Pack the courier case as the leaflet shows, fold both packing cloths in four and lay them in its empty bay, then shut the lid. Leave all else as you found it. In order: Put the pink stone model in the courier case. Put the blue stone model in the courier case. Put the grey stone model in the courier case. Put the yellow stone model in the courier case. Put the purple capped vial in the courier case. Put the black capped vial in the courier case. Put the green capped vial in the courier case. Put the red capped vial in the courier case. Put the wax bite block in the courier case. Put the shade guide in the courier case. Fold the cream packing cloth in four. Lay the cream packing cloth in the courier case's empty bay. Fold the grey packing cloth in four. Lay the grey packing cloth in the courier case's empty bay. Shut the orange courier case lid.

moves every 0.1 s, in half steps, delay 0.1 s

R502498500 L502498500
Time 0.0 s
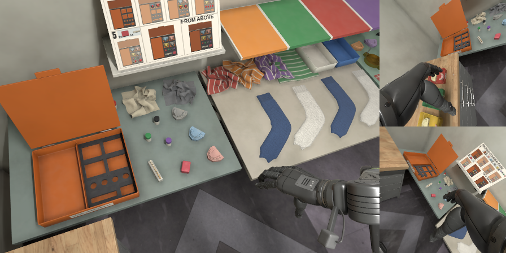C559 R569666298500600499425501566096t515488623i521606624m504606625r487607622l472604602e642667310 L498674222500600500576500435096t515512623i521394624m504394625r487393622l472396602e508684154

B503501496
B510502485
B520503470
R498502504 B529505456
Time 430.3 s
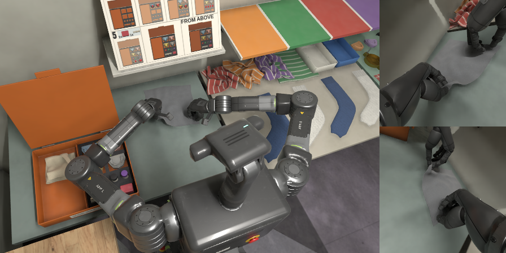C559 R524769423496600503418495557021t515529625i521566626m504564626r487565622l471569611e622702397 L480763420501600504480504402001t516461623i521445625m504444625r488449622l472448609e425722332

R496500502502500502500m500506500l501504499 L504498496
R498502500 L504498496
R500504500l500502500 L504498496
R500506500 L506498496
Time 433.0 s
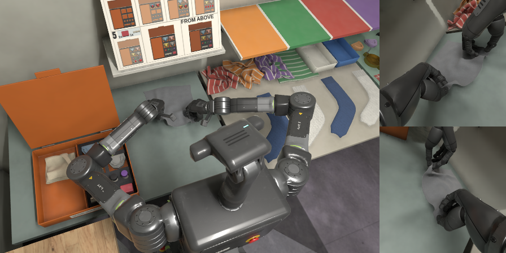C559 R523771424494600504418493557017t516533623i521566625m504564625r487561622l473563610e621704397 L483763419501600504480504402001t516461623i521445625m504444625r488449622l472448609e426722332

Rl500499500
R502502498498500498500r500498500
Rl500499500
hold
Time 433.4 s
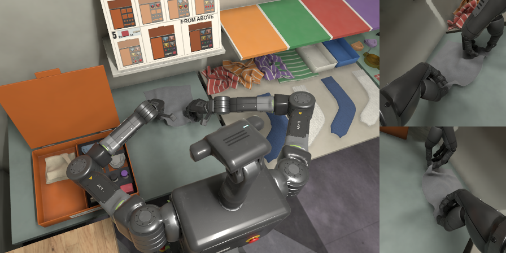C559 R523771424496600502418495557018t516532623i521566625m504564625r487560622l472562610e620704397 L483763419501600504480504402001t516461623i521445625m504444625r488449622l472448609e426722332

hold
Rt500500501i500498500m500499500
Rt500504499i500496499m500498499
Rt500505499i500495499m500497499
Rt500506499i500495499m500497499l500499500
hold
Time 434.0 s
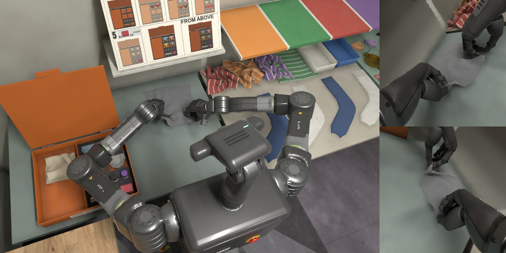C559 R523771424496600502418495557011t516536622i521561624m504562625r487559622l472561609e620704397 L483763419501600504480504402001t516461623i521445625m504444625r488449622l472448609e426722332

Rm500498500r500499500
Rt500502500i500498500m500498500r500498500l500498500
R500498498m500498500
R500494498t500502500m500498500r500498500l500498500
R500488498t500502500i500498500m500498500r500498500l500498500
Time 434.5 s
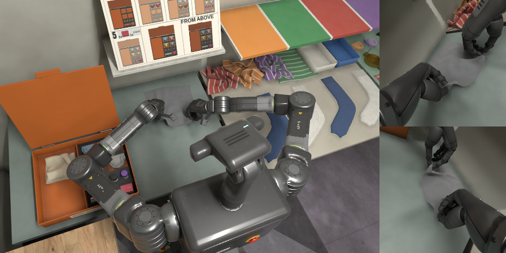C559 R523771424496600502418495557004t516539622i521558624m504559624r487557622l472559609e620704397 L483763419501600504480504402001t516461623i521445625m504444625r488449622l472448609e426722332

R498484498m500498500
R498486498t499492502i500503501m500503501r500505500l500505500
hold
R500496498
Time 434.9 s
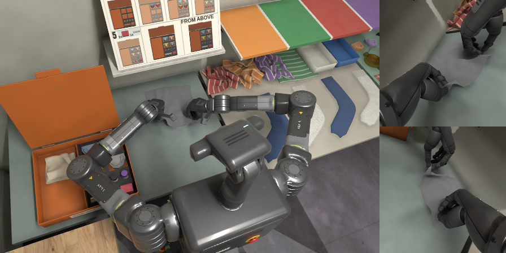C559 R523769424496600502418495557006t515538623i521558625m504559625r487558622l472560610e620703397 L483763419501600504480504402001t516461623i521445625m504444625r488449622l472448609e426722332

hold
hold
R498496500t500495500i500505500m500505500r500505500l500505500
R496494502500500498500t500489500i500511500m500511500r500510499l501509500
R494494502t500485500i500515500m500515500r500510499l500512500
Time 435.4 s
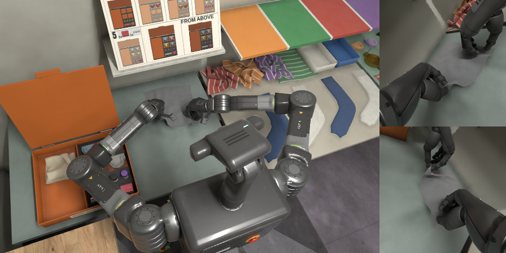C559 R523769424496600502418495557017t515531624i521563625m504563625r487564622l472566610e620703397 L483763419501600504480504402001t516461623i521445625m504444625r488449622l472448609e426722332

R494494502498500498500m500511500r500511500l500511500
R494494502
R494494502
R496494502
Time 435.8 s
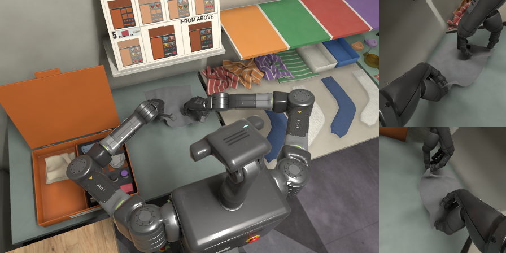C559 R522768425497600501418497557043t515518624i521576625m504576625r487576622l472578610e619702398 L483763419501600504480504402001t516461623i521445625m504444625r488449622l472448609e426722332

hold
hold
hold
R500500496500496500500
R500500496500492500500
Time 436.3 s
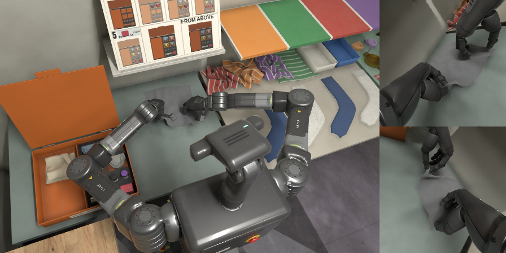C559 R521768425497600501418497557044t515517624i521576625m504576625r487576622l472578610e618701399 L483763419501600504480504402001t516461623i521445625m504444625r488449622l472448609e426722332

R502500496500492500500
R502502496500492498500
R500502496500490500500
R498500496500490500500
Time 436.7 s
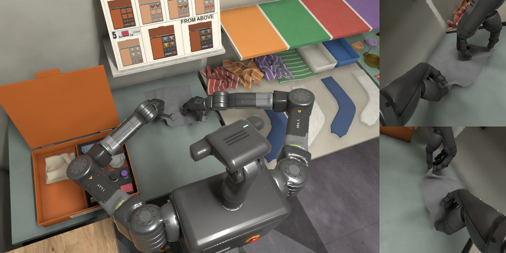C559 R521769425498600501414498552044t515517624i521576625m504576625r487576622l472578610e618701398 L483763419501600504480504402001t516461623i521445625m504444625r488449622l472448609e426722332

R500500496500492500500
R500500496500492500500
R502502494500492500500
R502502494500492500500
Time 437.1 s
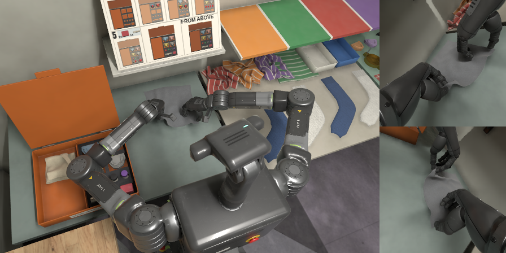C559 R521769424498600501411497546044t515517624i521576625m504576625r487576622l472578610e618701398 L483763419501600504480504402001t516461623i521445625m504444625r488449622l472448609e426722332

R500502494500494500500
R500502496500496500500
R500504498
R500506498
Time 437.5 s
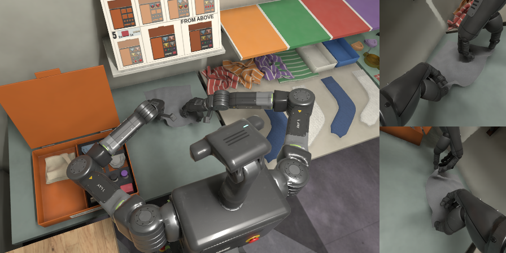C559 R521770424497600501409497542044t515517624i521576625m504576625r487576622l472578610e619701398 L483763419501600504480504402001t516461623i521445625m504444625r488449622l472448609e426722332

R500506496
R500506496
hold
R500502498
Rt501500501
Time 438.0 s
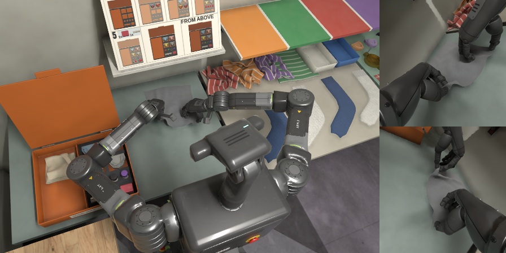C559 R521771424498600501409497542044t514517624i521576625m504576625r487576622l472578610e618701398 L483763419501600504480504402001t516461623i521445625m504444625r488449622l472448609e426722332

hold
Rt501503500i500498500m500497500r500497500l500499500
Rt501506500i500496500m500495500r500495500l500497500
Ri500496500m500495500r500495500
Ri500496500m500495500r500496500l500496500
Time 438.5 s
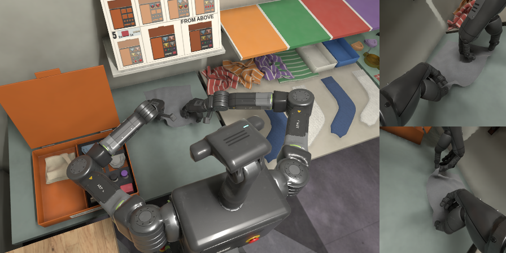C559 R521771424498600501409498542039t515519624i521574625m504573625r487573622l472576610e618701398 L483763419501600504480504402001t516461623i521445625m504444625r488449622l472448609e426722332

Rt500501500i500501500m500499500r500497500l500495500
Rt501505499i500498500m500499500r500495500l500493500
Rt501511498i500495499m500498499
Rt501514497i500493499m500496499
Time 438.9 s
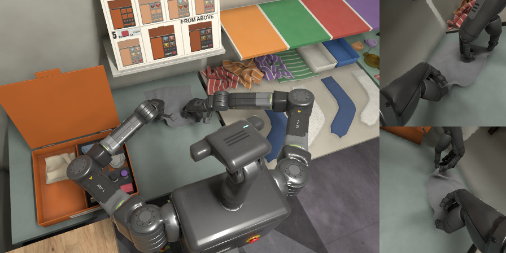C559 R521771424498600501409498542033t515523624i521572625m504570625r487568622l472570610e618701398 L483763419501600504480504402001t516461623i521445625m504444625r488449622l472448609e426722332

Ri500494499r500498500l500498500
Rt500507499i500496500m500497500r500498500l500498500
Rt500502500m500497500r500497500l500497500
Rt500498501i500499500m500498500r500497500l501497500
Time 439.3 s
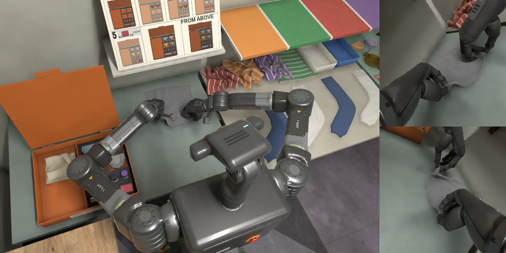C559 R521772424498600501409498542015t516535622i521565624m504566624r487565622l472567610e618702398 L483763419501600504480504402001t516461623i521445625m504444625r488449622l472448609e426722332

Rm500498500r500496500l501496500
Rt500497501
Rt500496502i500501501
Rt500499500i500499500m500499500
Rt500505499i500496500m500498500
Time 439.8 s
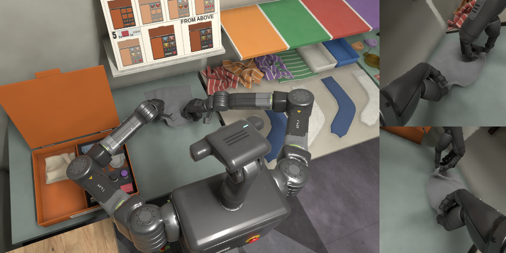C559 R521771424497600501409497542016t516533623i521565625m504564624r487561622l473563610e618702398 L483763419501600504480504402001t516461623i521445625m504444625r488449622l472448609e426722332

Rt500506499m500497500r500499500l500499500
hold
Rt500504499i500497499m500497499r500498500l500498500
Rt500503499i500497499r500497500l500497500
Rt500503499m500497499
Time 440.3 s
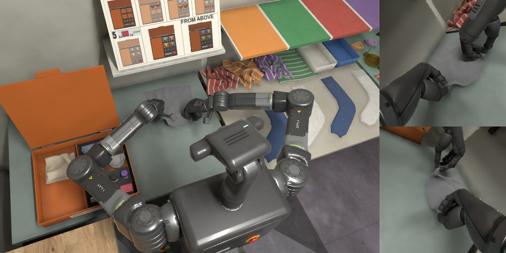C559 R521772424498600501409498542006t516539622i521560624m504561624r487559622l473561610e618702398 L483763419501600504480504402001t516461623i521445625m504444625r488449622l472448609e426722332

Rm500498500
Rt500501500
hold
Rr500499500l500499500
Ri500499500m500499500
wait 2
Rt500501500m500499500
Ri500499500
Rr500499500l500499500
Ri500498500m500498500
R500498498t500502500
Rr500499500
Rl500499500
R500496498t500503500i499498500m500498500r500499500
Rr500499500l500498500
